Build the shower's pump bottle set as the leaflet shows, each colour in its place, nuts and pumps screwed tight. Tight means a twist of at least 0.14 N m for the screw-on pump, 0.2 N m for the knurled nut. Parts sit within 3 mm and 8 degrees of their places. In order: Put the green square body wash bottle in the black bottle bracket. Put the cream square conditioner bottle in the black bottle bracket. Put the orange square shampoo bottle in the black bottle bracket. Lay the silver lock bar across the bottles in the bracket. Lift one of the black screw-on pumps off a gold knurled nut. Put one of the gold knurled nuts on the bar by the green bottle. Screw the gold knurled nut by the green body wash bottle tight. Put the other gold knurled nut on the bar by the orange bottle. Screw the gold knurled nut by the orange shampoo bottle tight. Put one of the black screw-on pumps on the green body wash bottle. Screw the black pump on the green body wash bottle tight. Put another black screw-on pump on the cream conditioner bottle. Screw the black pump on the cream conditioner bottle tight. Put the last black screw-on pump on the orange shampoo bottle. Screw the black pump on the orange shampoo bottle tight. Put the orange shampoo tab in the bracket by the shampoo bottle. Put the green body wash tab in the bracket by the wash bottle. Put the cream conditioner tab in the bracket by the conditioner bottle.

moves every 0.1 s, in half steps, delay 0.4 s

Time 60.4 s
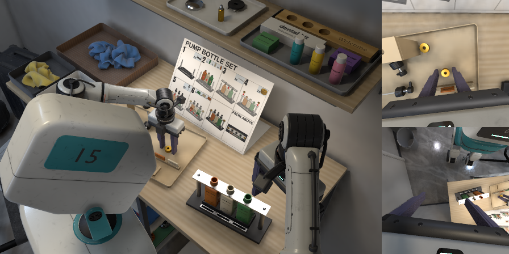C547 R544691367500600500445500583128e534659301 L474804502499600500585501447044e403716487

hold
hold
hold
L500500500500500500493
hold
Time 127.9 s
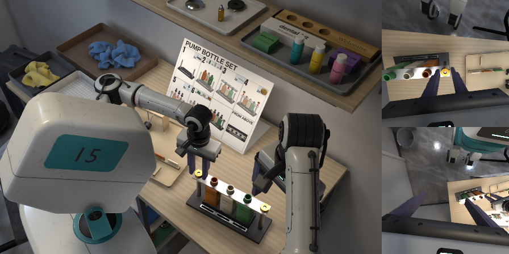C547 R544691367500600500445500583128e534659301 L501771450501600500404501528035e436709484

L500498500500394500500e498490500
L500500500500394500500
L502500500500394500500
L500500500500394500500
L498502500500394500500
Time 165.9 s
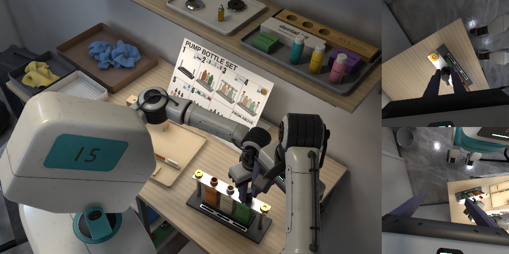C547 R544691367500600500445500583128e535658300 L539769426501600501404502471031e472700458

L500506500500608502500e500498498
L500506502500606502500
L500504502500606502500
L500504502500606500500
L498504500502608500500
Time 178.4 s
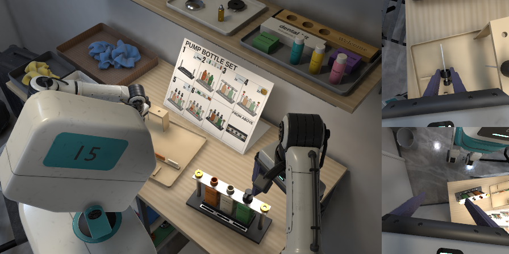C547 R544691367500600500445500583128e535658300 L434803515477597507556507583031e384710483

L590466466508592498500
L592466464512592503500e530486509
L592464464516590505500e537478512
L592462466520590507500
L590462466523590511500
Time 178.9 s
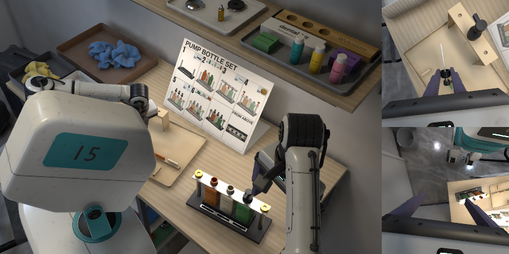C547 R544691367500600500445501583128e535658300 L451789508489597522593501537031e384708483

L590462464525588515500
L584464462529586519500e562472509
L578468458533584522500e560470507
L574464456539582524500e566470503
L572460451541578526500e574464498
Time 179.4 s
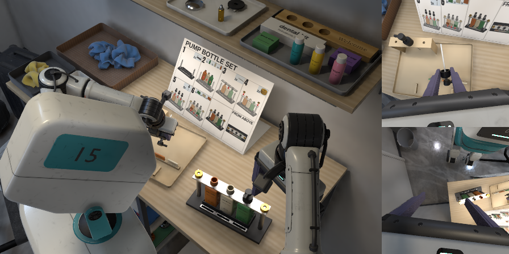C547 R544691367500600500445501583128e534659301 L476778497509590543588513454031e397702486

L572458451545574528500e585462490
L568458451547572532500e587458482
L561460445550570534500e587452474
L555458443552566537500e590452464
L549456440556562539500
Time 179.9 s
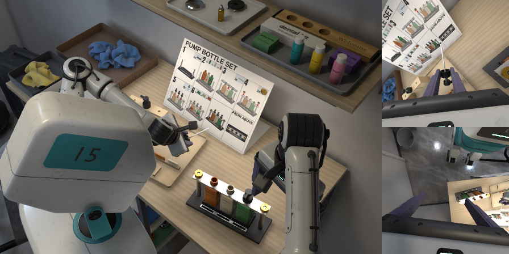C547 R544691367500600500445501583128e534658301 L495769485528576558532550420031e413695486

L545456440560558541500
L543458440562552543500
L541458438564548543500e590450414
L537458436568544545500
L535460432570540545500
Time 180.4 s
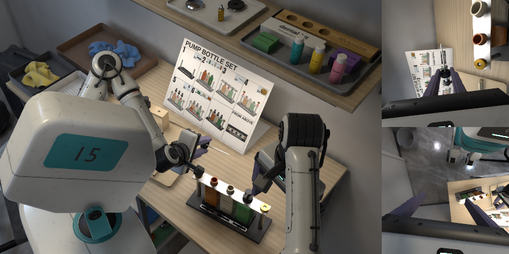C547 R544691367500600500445501583128e535658300 L511756467548553570458584465031e443680474

L535460430572536548500
L537458432572530546500
L531462439564524541500
L524468449556518535500
L518478465543512526500
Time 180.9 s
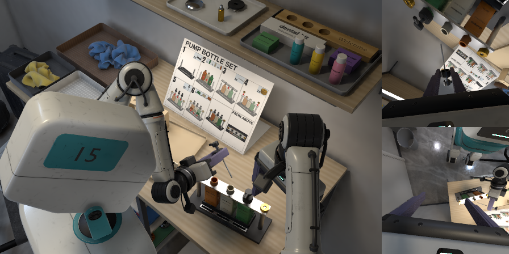C547 R544691367500600499445501583128e535658301 L522745449561527574426554541031e466668446

L513486477529508517500e512504467
L509498486518504509500e512514493
L506510492508502504500e514522503
L504520496e516524503
L502526498e518530509
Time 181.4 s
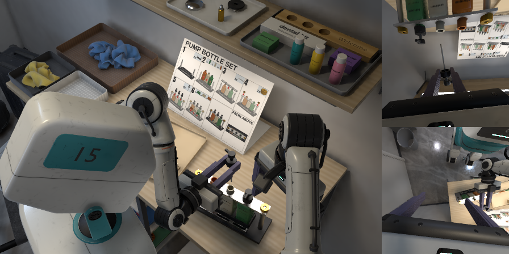C547 R544691367500600500445501583128e535658301 L527737438567510574426507567031e472665426

L500518500500500500500e512522509
L500508502e504510504
hold
hold
hold
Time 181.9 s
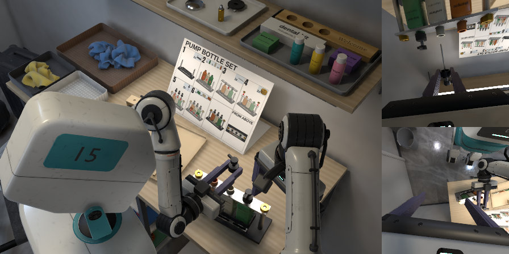C547 R544691367500600500445500583128e535658300 L529741436568508573427500568031e477672426

hold
hold
L498530502502500500500e516528501
L498562504502500502500e529564511
L502580504494502508500e525566521
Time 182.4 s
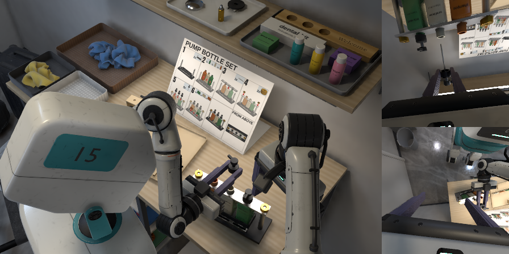C547 R544691367500600500445500583128e535658300 L529741436568508573427500568031e477672426

L504584504485502515500e511544525
L500570504485500513500
L496552502492500508500
L498530502496500504500
L500512502
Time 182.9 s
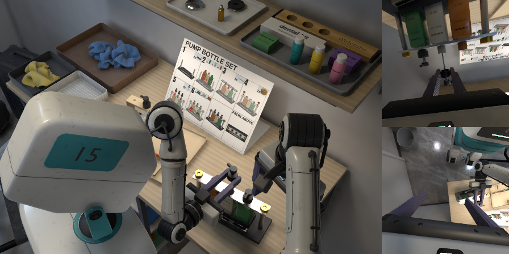C547 R544691368500600500445500583128e535658300 L529757437567515572427499568031e482685430

L500504500
hold
hold
hold
hold
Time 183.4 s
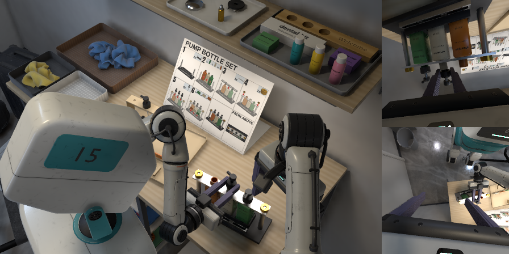C547 R544691367500600500445500583128e534659301 L528765438566521572427499568031e483688431

L502500498498500500500
L504502496
L502506496498500500500
hold
L498504498
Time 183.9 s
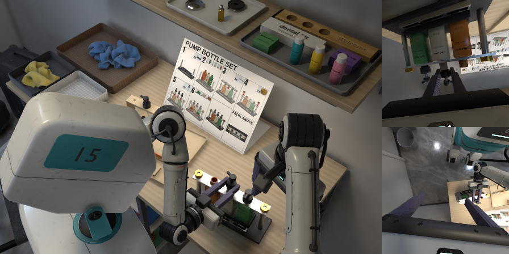C547 R544691367500600500445500583128e534659301 L528765437567521572427499568031e483689431

L496504496
L494504494500500500500
L494504494502500498500
L496504496506500494500e508524492
L498506498508500492500e510534494
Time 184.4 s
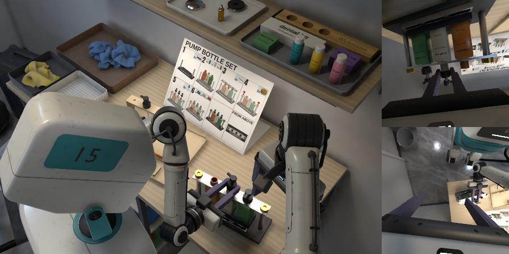C547 R544691368500600500445500583128e534659301 L529766437567521572427500568031e483690430

L500504500510500490500e510536494
L502504500510502490500e508536492
L502506500508500494500
L500506500
L500504500500500500500
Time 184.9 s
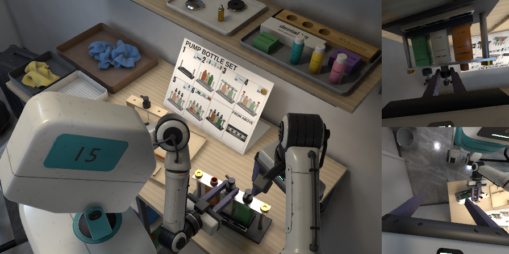C547 R544691367500600500445500583128e535658300 L528767436568512573427500568031e486696428

hold
hold
L500502500500500500531
hold
hold
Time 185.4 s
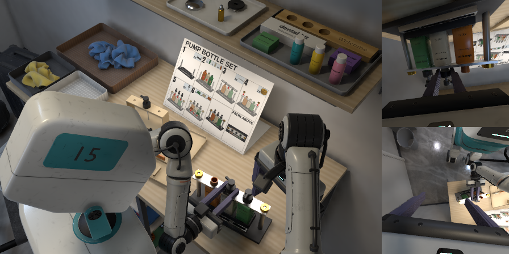C547 R544691367500600500445500583128e535658300 L528768436568508573427500568031e487700427

hold
hold
hold
hold
hold
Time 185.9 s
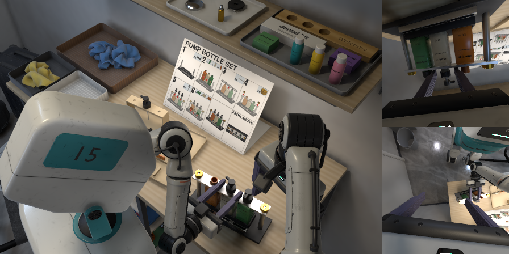C547 R544691367500600500445500583128e535658300 L528769436568508573427500568062e487700427

L504456500
L506416500496500500500e477426527
L504422502476498501500
L502446504452494502495e445414569
L500470506434486501500e432432587
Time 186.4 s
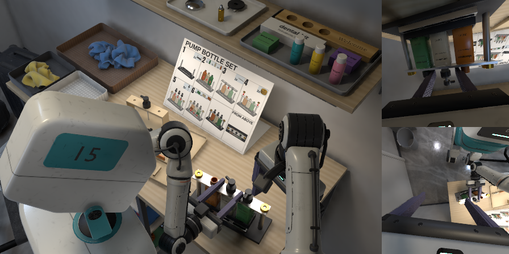C547 R544691368500600500445500583128e535658300 L529765436568508573427500568062e486697428

L500488502424480502500e425464601
L500496500420474504505e425488599
L498496500422468506500
L496500498423464510500
L496500498427458513495
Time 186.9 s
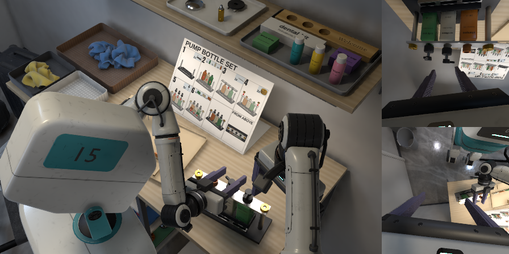C547 R544691367500600500445500583128e534659300 L529752436560544567420528553057e470678449

L494500498433454519500
L494498494437452523500
L494496492445452525505
L494494494455456526500
L496496494467466520500
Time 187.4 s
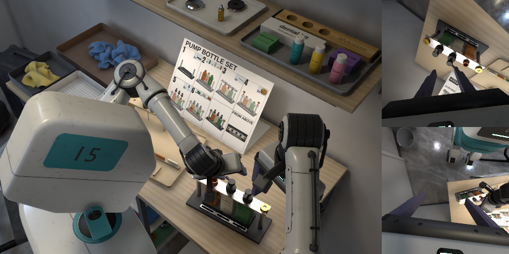C547 R544691367500600500445500583128e535658300 L528751436535585539408539499057e458681465

L496500496477476515500
L498506498488486509500
L500512500494494506500
L500524502
L502530502
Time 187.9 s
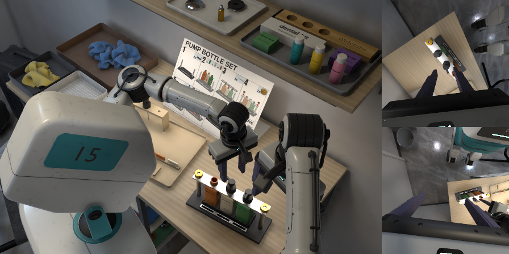C547 R544691367500600500445501583128e535658300 L527749433503600503414504450052e459688467

L500522502
L500510500
hold
hold
hold
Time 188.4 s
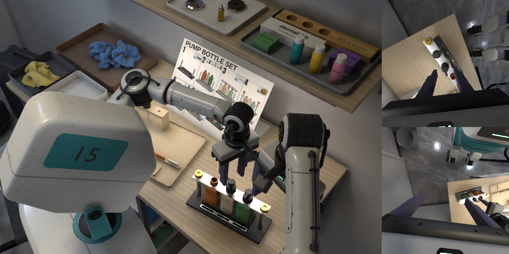C547 R544691367500600500445500583128e535658300 L527755434500600501415501447052e460691468

hold
hold
L498518500500490500500
L498540498500480500500
L500554500
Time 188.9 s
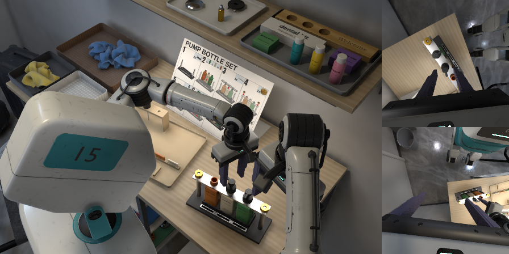C547 R544691367500600500445500583128e535658300 L527755434501600501415501447052e460692468

L500554504
L498538504
L498518502
L500506500
hold
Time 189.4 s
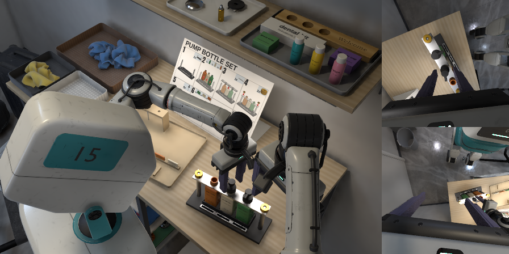C547 R544691367500600500445500583128e535658300 L527764433500600501420501440052e460695469

L500500500500498500474
L500500500
hold
hold
hold
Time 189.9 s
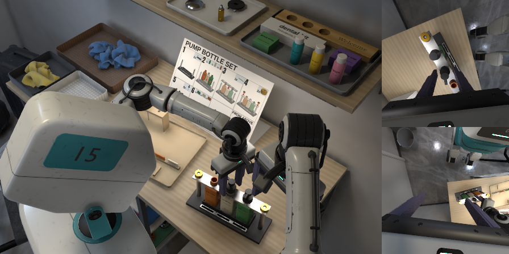C547 R544691367500600500445500583128e535658300 L526768434500600501420501440052e460698469

hold
hold
hold
hold
L500500500502500500493
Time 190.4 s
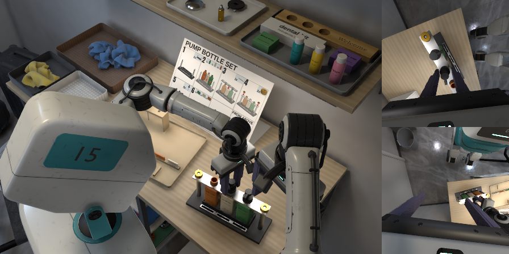C547 R544691367500600500445500583128e535658300 L526768434500600501420501439031e460698469

L500500500502500500504
hold
hold
hold
hold
